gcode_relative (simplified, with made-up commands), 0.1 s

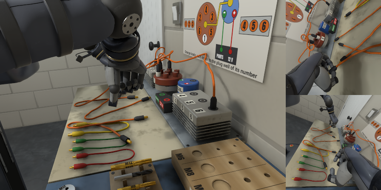R 391 -307 144, -16 7 -98, 34 94 1, 11, tips 17 28 107, 17 66 107, 6 43 74, -10 40 66, -21 39 59. L 429 160 51, 21 25 -95, -77 64 -1, 2, tips 18 -34 105, 18 -58 108, 7 -45 63, -11 -42 56, -22 -42 51. Base. Camera 372 -721 321, 18 91 -37, 98 -21 -6

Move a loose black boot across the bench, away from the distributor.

T2 G91 G1 X0.0 Y15.6 Z-5.8 A0.3 B-0.6 C5.9 S0.0
